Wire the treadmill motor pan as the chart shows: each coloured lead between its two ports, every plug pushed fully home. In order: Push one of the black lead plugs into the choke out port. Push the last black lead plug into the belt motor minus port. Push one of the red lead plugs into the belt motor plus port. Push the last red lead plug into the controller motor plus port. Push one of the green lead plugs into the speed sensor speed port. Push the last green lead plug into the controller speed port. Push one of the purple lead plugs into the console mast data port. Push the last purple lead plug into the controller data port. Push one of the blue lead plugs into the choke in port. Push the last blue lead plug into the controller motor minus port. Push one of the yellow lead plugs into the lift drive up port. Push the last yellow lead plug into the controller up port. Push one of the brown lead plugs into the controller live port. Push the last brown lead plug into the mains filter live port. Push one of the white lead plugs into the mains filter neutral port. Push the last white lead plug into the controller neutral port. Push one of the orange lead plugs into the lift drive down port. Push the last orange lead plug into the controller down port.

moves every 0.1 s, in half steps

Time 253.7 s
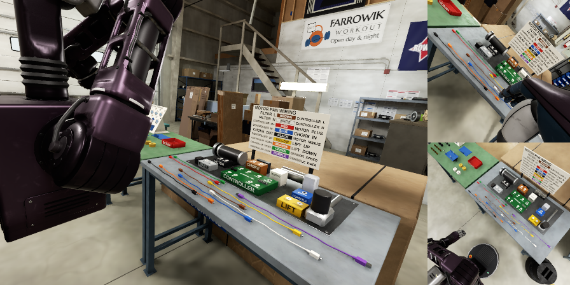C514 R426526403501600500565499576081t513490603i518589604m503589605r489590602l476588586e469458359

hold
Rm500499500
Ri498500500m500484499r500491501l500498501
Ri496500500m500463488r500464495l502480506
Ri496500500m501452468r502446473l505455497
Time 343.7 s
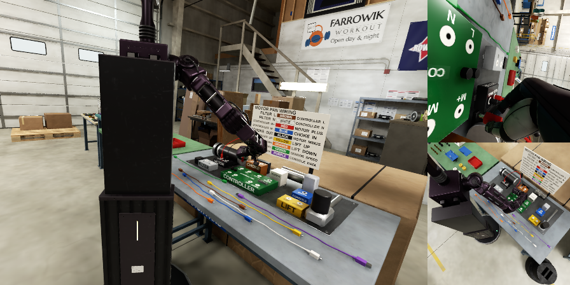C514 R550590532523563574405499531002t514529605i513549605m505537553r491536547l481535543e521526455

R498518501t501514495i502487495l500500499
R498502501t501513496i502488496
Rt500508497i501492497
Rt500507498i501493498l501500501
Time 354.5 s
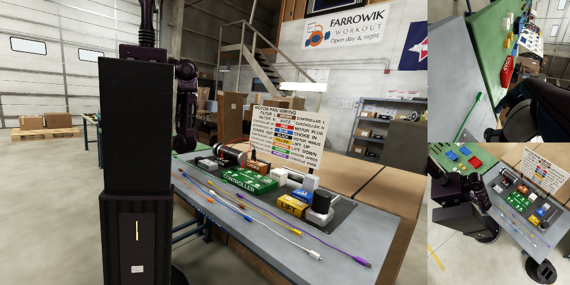C514 R435586549567565535454500589015t512521604i513559605m506536562r492534555l482533550e472558476

hold
hold
R497502499
hold
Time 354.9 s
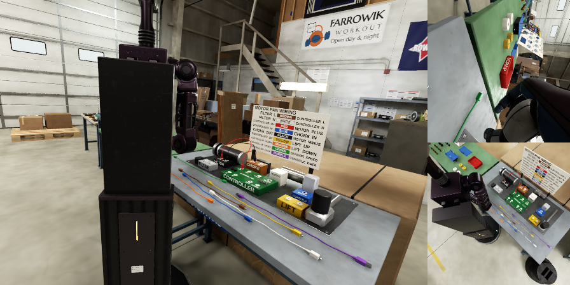C514 R435586549567565535454500589015t512521604i513559605m506536562r492534555l482533550e472558476

hold
hold
B500500498
B500500492
B500500483
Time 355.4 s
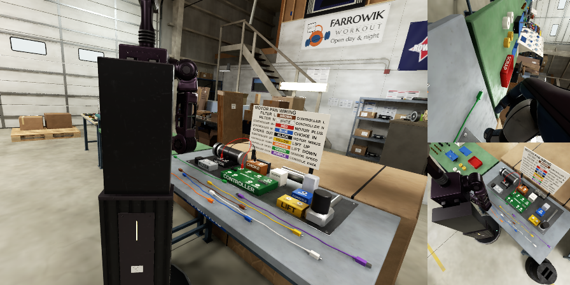C514 R436586549568565534455500589015t512521604i513559605m506536562r492534555l482533550e472558476

B500499473
B500499463
B500499454
B500499446
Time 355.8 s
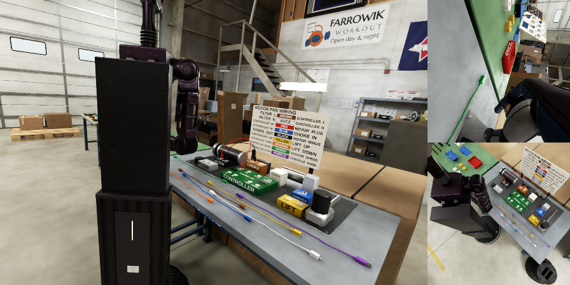C514 R446586548571565526466500594015t512521604i513559605m506536562r492534555l482533550e473558472

B500499439
B499499432
B499499426
B500498423
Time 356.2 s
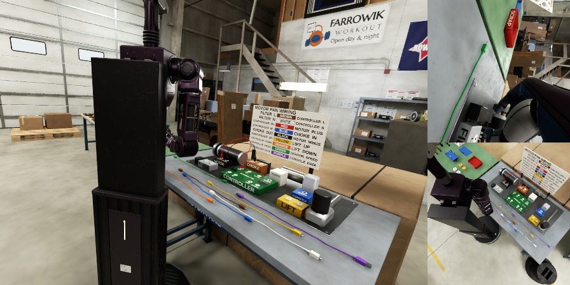C514 R464586543575565511485500599015t512521604i513559605m506536562r492534555l482533550e475558463

B500498419
B500498416
B500499417
B500499416
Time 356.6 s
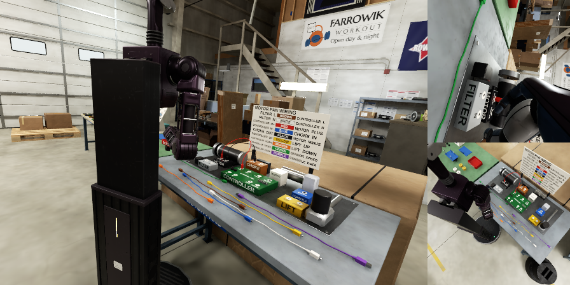C514 R484586533576565493509500600015t512521604i513559605m506536562r492534555l482533550e475558453

B499499417
B499498420
R498500501 B500498426
B500499429
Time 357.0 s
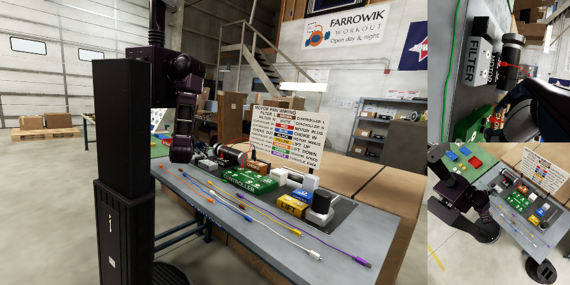C514 R499586519572565476532500595015t512521604i513559605m506536562r492534555l482533550e473558443

B500499434
B500499443
B500499450
B500499458
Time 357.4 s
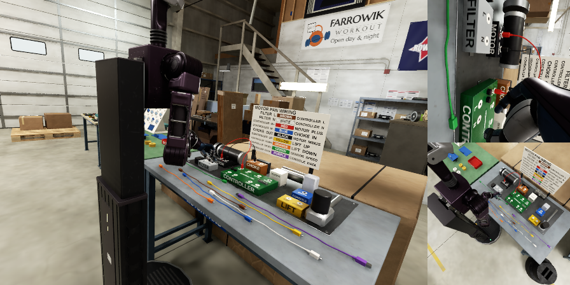C514 R508586507567565464547500588015t512521604i513559605m506536562r492534555l482533550e469558436

B500499468
B500500478
B500500488
hold
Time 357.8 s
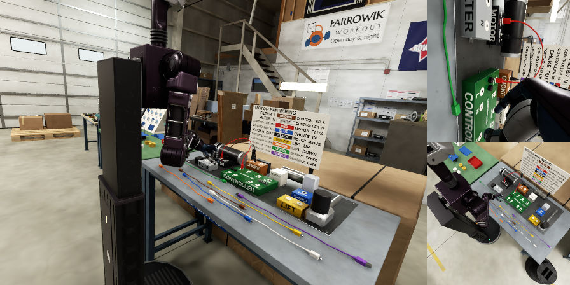C514 R511586502565565461552500585015t512521604i513559605m506536562r492534555l482533550e468558433

hold
hold
R517520493500498500500t501488501i500511500e493498490
R533542484499496498500t501482501i500518500e498498480
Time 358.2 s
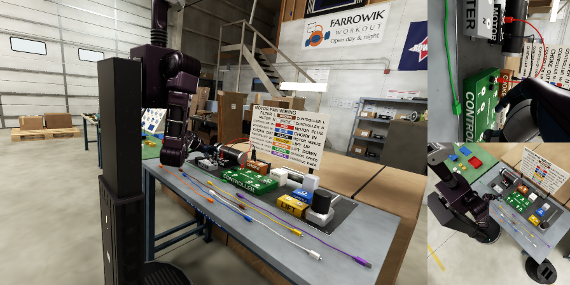C514 R513589502565565461551500586022t512516605i513563606m506536562r492534555l482533550e467558432

R543562476499494498500
R543570476499494498500
R534568483e538498486
R520560490e529500497
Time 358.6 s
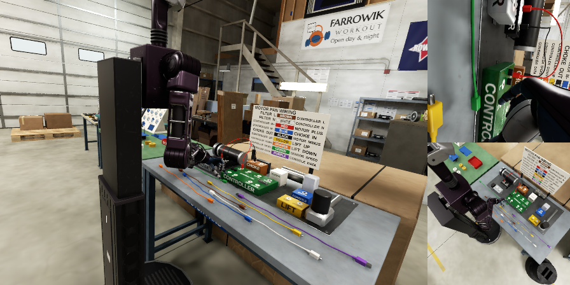C514 R521602497567564463549500587041t513503605i513576605m506536562r492534555l482533550e472558428

R508546498500498500500
R502534499
R502524499
R502520499
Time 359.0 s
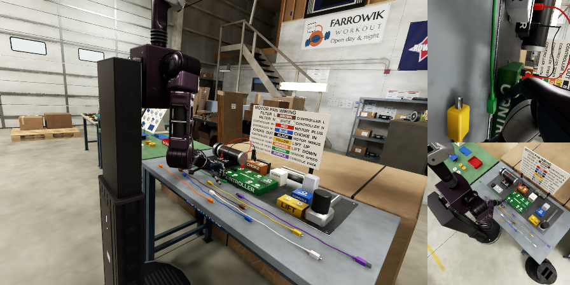C514 R522609497568564463548500588042t513502605i513576605m506536562r492534555l482533550e474558429

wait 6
R500500500
hold
hold
hold
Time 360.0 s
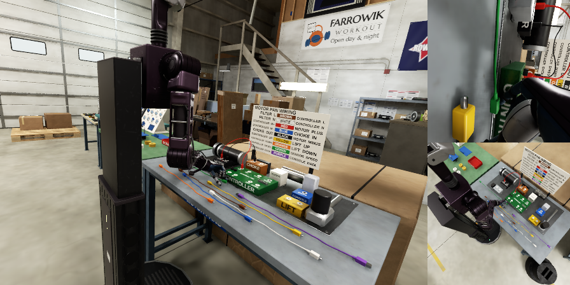C514 R522610496568564463548500588042t513502605i513576605m506536562r492534555l482533550e474558429

R500504500
R497506499
R495506497
R492504496500502500500
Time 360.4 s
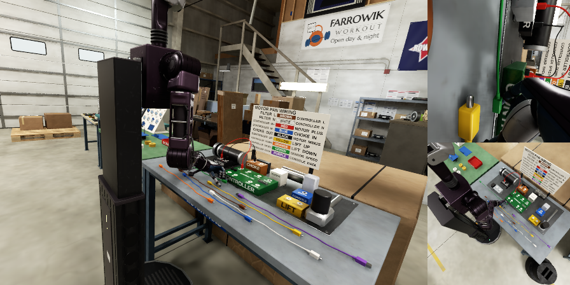C514 R521611496568564463548500588042t513502605i513576605m506536562r492534555l482533550e474558429

R492504494500506500500
R491502492500510500500
R492502496500508500500i500499500
R496502499
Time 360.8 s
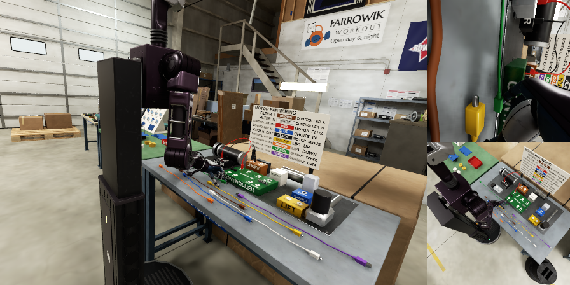C514 R520611494566564460552499585042t513502605i512578605m506536562r492534555l482533550e472558430

hold
Ri501498500
hold
R499500503498506501500t500510499i501487500
R499500504498518501500i501486500
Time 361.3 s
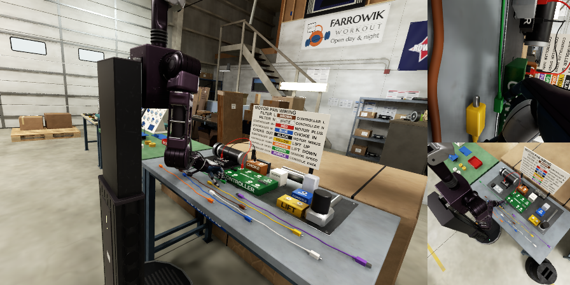C514 R520611494565564459554499584040t513504605i512576605m506536562r492534555l482533550e472558430

R499500509500526500500t500509499i501487500
R497500516500530500500t500509500i500493500
R497500518500530500500t500509500
R501498516500528500500i500496500
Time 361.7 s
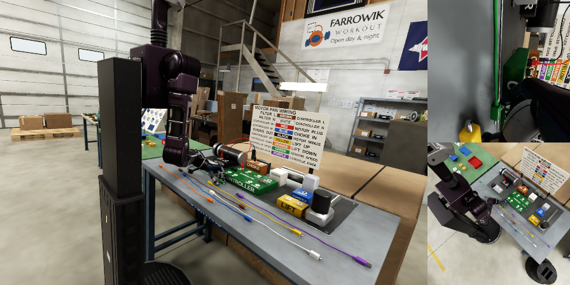C514 R519611496556564447569499572021t513516604i513562605m506536562r492534555l482533550e468558440

R501498510500520500500t500502500i500497500
R500500506498510501500i500498500
R499500503t500507499i501491499m500500499r500500499l500500499
Rt500503500i500497500m499500500r500499500
